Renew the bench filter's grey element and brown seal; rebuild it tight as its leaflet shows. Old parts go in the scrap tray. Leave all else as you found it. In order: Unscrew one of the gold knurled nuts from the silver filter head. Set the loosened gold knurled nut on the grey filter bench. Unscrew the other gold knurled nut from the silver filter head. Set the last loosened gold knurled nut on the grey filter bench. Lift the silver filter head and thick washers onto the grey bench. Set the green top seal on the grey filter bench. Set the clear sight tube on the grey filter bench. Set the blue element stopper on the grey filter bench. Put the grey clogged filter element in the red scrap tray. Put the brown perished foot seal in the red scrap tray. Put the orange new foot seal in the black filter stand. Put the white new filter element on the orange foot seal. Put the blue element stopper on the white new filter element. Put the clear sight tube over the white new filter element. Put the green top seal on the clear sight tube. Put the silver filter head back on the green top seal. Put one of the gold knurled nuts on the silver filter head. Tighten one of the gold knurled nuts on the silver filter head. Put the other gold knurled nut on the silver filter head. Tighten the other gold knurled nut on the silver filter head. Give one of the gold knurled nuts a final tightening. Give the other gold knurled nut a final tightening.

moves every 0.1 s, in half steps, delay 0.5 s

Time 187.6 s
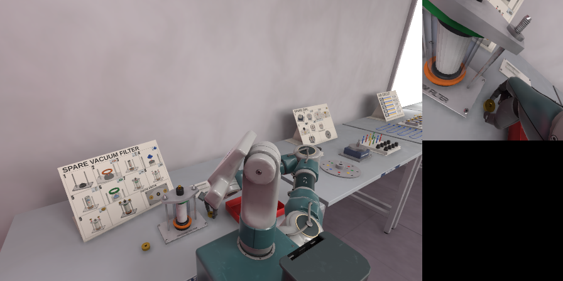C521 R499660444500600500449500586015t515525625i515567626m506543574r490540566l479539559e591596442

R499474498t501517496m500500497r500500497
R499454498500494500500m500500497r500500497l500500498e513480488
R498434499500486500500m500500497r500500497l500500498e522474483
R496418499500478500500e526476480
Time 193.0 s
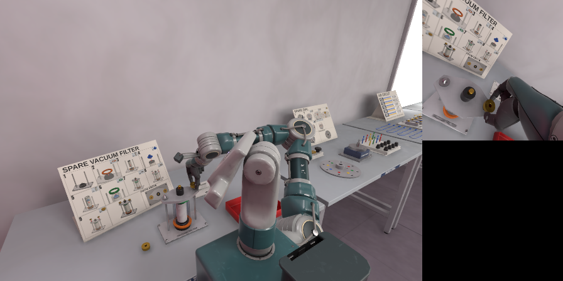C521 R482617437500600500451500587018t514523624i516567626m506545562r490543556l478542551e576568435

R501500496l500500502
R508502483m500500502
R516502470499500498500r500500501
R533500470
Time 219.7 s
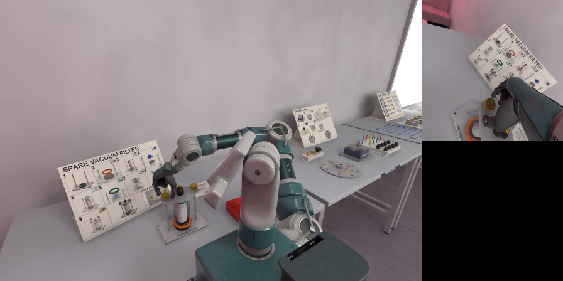C521 R457618421500600500409500541028t515517625i515577626m506544574r490540566l479539559e558571439

R501500498i500494500
R501502498500498500500t500505500
R499500496t500505500i500494500
R499500496t500505500i500499500
Rt500505500
Rt499505500
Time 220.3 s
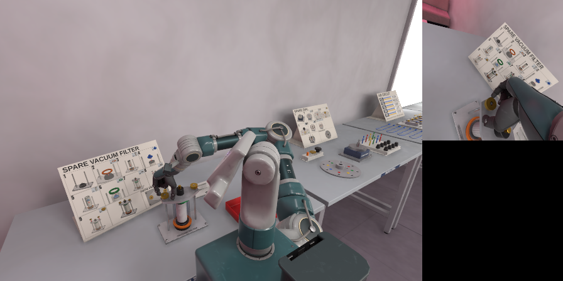C521 R457619421500600500409500541027t515517625i515576626m506544574r490540566l479539559e558571439

Rt499505500
Rt500505500
Rt500505500
Rt500503500
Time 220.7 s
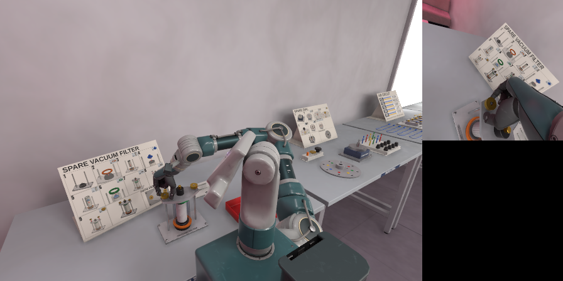C521 R457619421500600500408500540018t515524625i515571626m506543574r490540566l479539559e558572439

Rt502520493i503478494m500500498r500500499l500500499
Rt505539480i507459482m500500497r500500497l501500497
Rt508551466i510448468m500500497
Rm500500497r500500497
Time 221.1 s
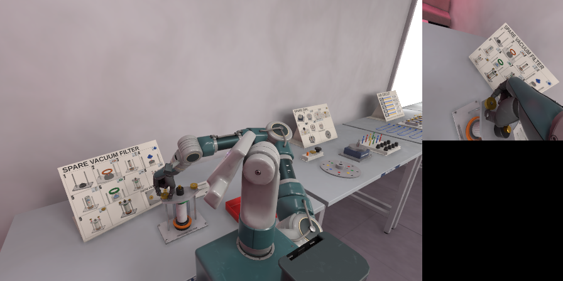C521 R457619421500600500408500540013t515530625i515572626m506544574r490540566l479539559e559572439

Ri511448468m500500497r500500497l501501497
Rt507547468m500500497
Rt507546469m500500497r500500497
R494496500501502502500t507545470i511445468m500500497r500500497l500500498
R494496500501510502500
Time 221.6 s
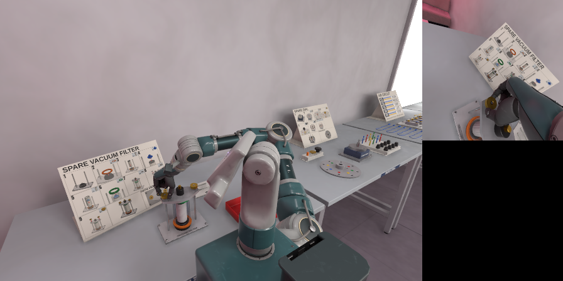C521 R458619421500600500408500540008t515534624i515571625m506544571r490540563l479539557e559572439

R493496498500522500500m500500497r500501497l500500498
R493498498500544500500
R493498498500566500500e462452467
R491498498502576499500t509546469m500501498r499501499l500501499
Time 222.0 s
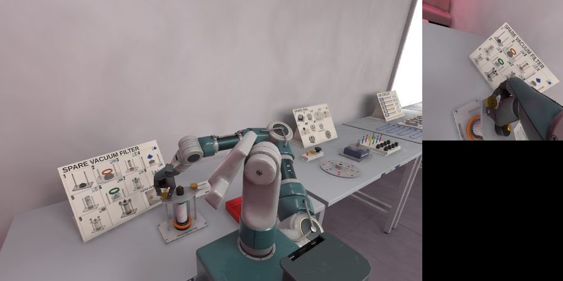C521 R458620421500600500408500540007t515536623i515573624m506544568r490540560l479540554e559572439

R492498500502578499500
R492498502502578499500e439458455
R493498504502578499500t513546469i510446469r500502499l500501500e436464452
R495498504502578499500e435472454
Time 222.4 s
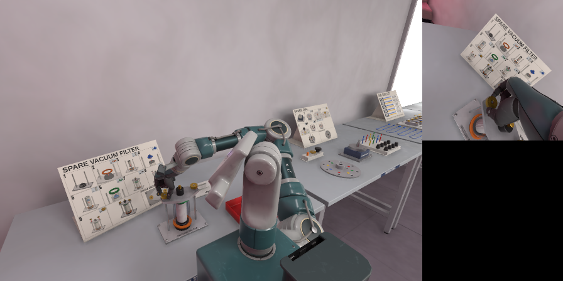C521 R458620421500600499420500560007t513536623i515572624m506544564r490541557l479540552e556568437

R495498505500578500500
R495498505500578500500t516546469
R495498505501576498500
R497498505501562498500e451498468
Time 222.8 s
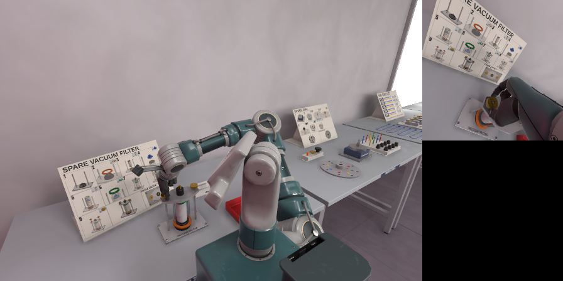C521 R457620420500600499464500593007t509536623i516572624m506545563r490542556l478541551e544559429

R499496504502548499500
R500496506500542500500t517546469i510447470
R500498506500540500500
R502498506502540499500e475516499
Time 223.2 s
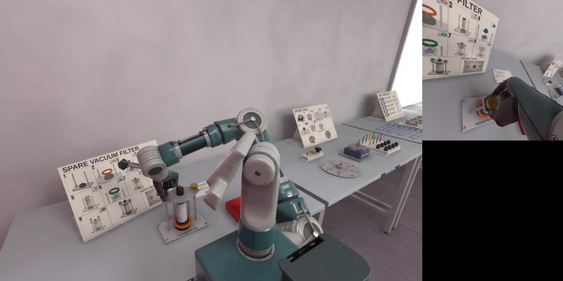C521 R456620420499600499518501598007t508536623i516572624m506545563r490543556l478542551e531555420

R502496506502540499500t517546468e476526509
R500498506500540500500e476532517
R500498506500540500500e478532517
R502498506502540499500
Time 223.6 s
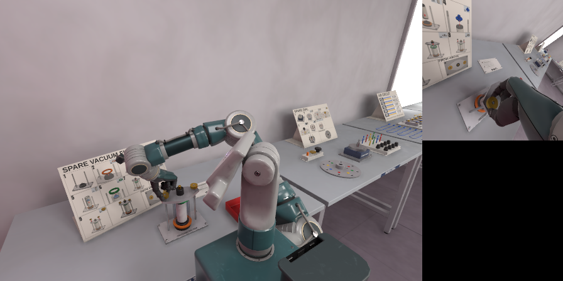C521 R455620420500600499551501586007t509536623i516572624m506545563r490543556l478542551e522555415

R502496506502540499500e484502486
R502496508502540499500e485490475
R502496508501540502500e487490475
R502496508501540502500e485492477
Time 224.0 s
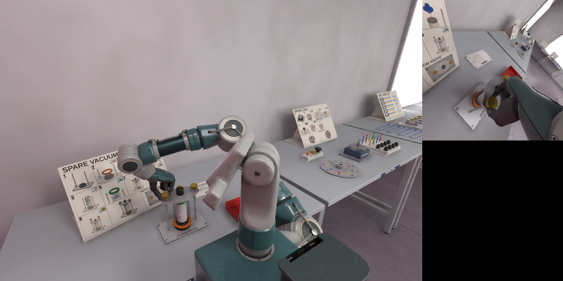C521 R455620420500600500573500569008t512536623i515572624m506545563r490543556l478542551e517560416

R504496507502540499500e485494477
R504496507502540499500e483494478
R504496507500536500500e486496479
R504496505500524500500
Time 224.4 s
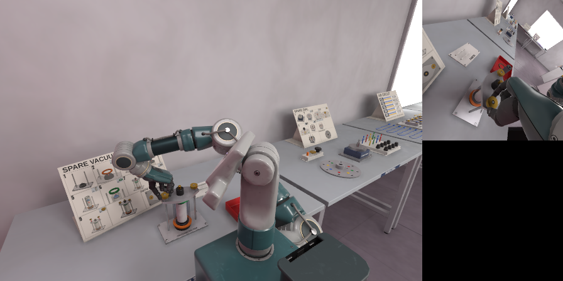C521 R454620421500600500589500546007t512536623i515573624m506545563r490543556l478542551e513561415

hold
Rt517545469i512446470
hold
R502500499500500500500
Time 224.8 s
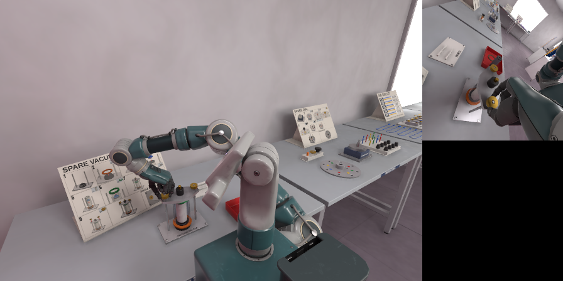C521 R454620421500600500598500520007t511537623i515573624m506545563r490543556l478542551e509560410

hold
hold
hold
R502500499500500500500
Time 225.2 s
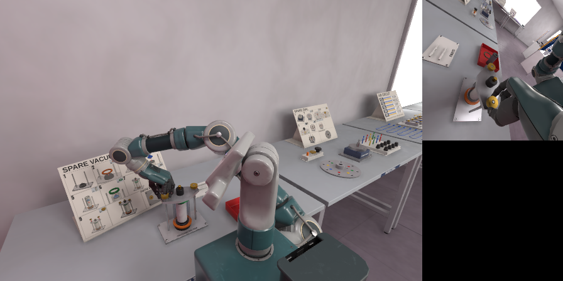C521 R454620421500600500599500513007t511537623i515573624m506545563r490543556l478542551e508560408

hold
hold
hold
Rt511543472i512447473
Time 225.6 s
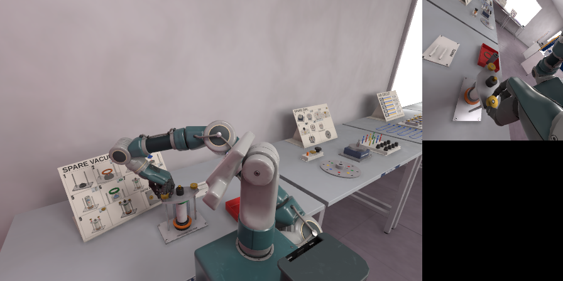C521 R454620421500600500599500514007t515537623i514574624m506545563r490543556l478542551e508560408

Rt506522490i505471492
Rt500499500i500500501
Ri500501500
Rt500500499i499502500
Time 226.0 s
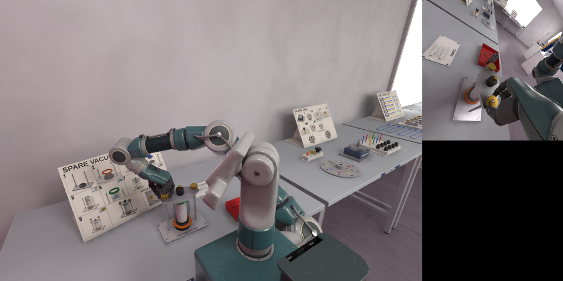C521 R454620421501600499599500515007t516538623i514574624m506545563r490543556l478542551e508560408

Rt501500499i499502499
Rt501498500i500503500
Rt500487501i500509501m500499505r500499502l500499503
Rt500480501i501507501m500499506r500498506
Rt500485501i501503501m500500506r500498504l501498506
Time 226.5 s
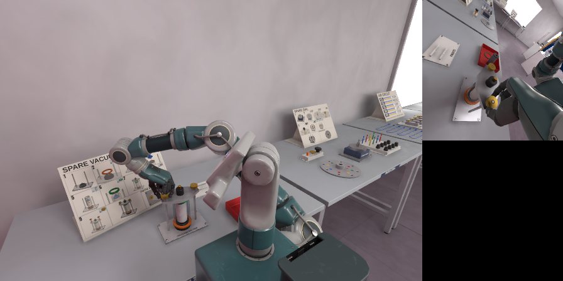C521 R454620421500600500599500515010t515535623i514575625m506545563r490543556l478542551e508560408

Rt500493500i501498500m500500506r500498506
R502486499502502501500t500499500i501496500m500500505r500499505l500500503e499492488
R504466501i500496500m500500504r500499505l500500502e501476468
R503444497500492500500i500496500r500500502l500500502e499464446
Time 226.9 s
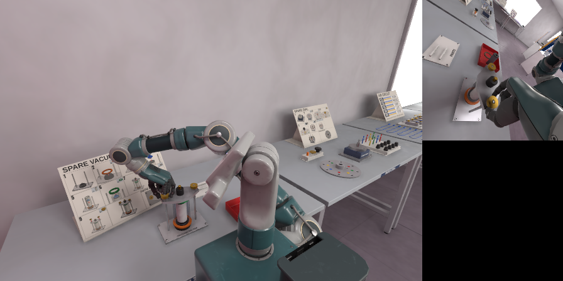C521 R454620421500600499599500514016t516531623i514580625m506544564r490543556l478541552e508560408

R499430488500478500500i500496500r500500501e499458430
R494422481502468499500i500497500m500500501e501460425
R495422476502462499500e507466431
R498426478500460500500e514472446
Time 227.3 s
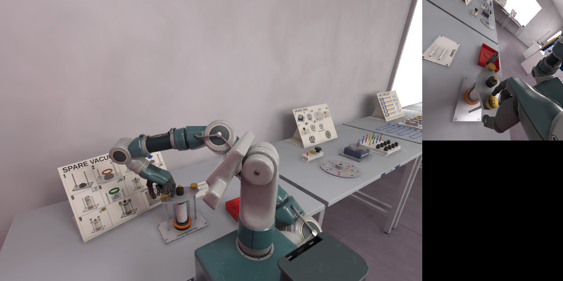C521 R454619421500600500599500514031t515517624i515582625m506544572r490540563l479540557e508559407

R501430481500462500500e518476462
R502436485500462500500
R504438486500462500500
R507440488500462500500
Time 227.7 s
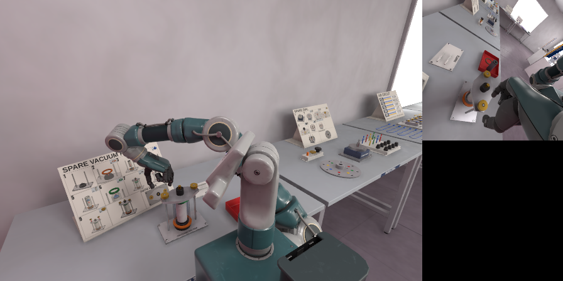C521 R454605420500600500596500527029t515517624i515577625m506544574r490540566l478539559e509550393

R509442489500462500500e535480507
R512446490500460500500e540482518
R515448494500460500500e542484523
R520450496501462502500e546488529
